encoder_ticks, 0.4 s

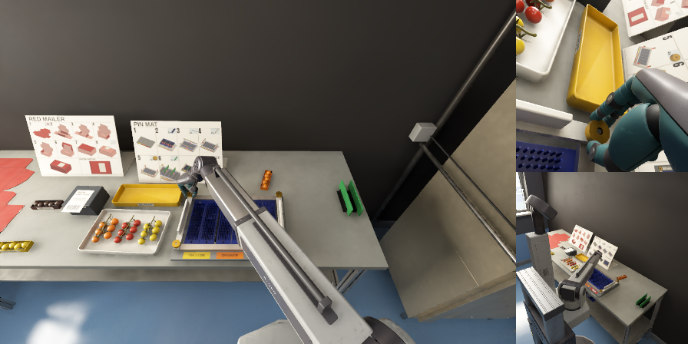R joints -34 83 205 26 -55 -46, 637 491 67, -1 0 -100, 34 94 0, 20, tips 12 29 122, 24 63 123, 6 66 122, -8 29 73, -17 28 67. Torso joints 701. Base. Head 1 46. Camera 34 175 832, 70 2 -72, 3 -100 0
1663,2992,205,2346,1425,1528,20,12,29,122,24,63,123,6,66,122,-8,29,73,-17,28,67,701,0,0,2048,2064,2570

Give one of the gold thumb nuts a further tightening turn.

1605,2989,177,2024,1529,2091,6,17,53,113,22,51,120,5,54,118,-9,29,69,-14,29,69,701,0,0,2048,2066,2570
